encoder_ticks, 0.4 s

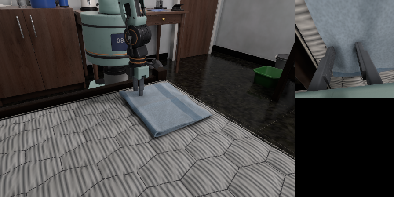R joints 21 63 11 108 -43 14 -64, 498 -100 559, -1 0 -100, 100 0 -1, 36. Torso joints 29. Camera 1078 -413 914, -74 46 -50, 52 86 2
2290,2761,2171,3278,1554,2206,1321,36,29

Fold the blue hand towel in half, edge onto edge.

2290,2772,2173,3264,1554,2210,1320,23,29
